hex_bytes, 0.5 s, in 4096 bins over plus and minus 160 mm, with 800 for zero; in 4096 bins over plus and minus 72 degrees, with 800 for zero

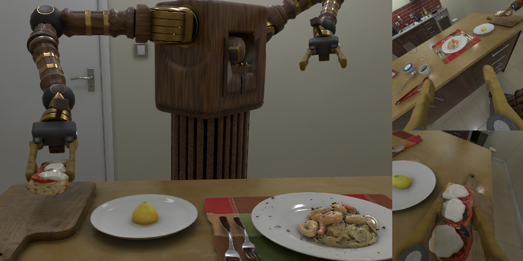R -286 256 778, 14 59 -79, -98 -1 -18, 57. L 374 64 1231, -24 49 -84, -94 9 33, 100. Camera 339, 0 21 98, 100 0 0

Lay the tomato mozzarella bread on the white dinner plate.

97328B8356DA7D6893732800800800800800800000
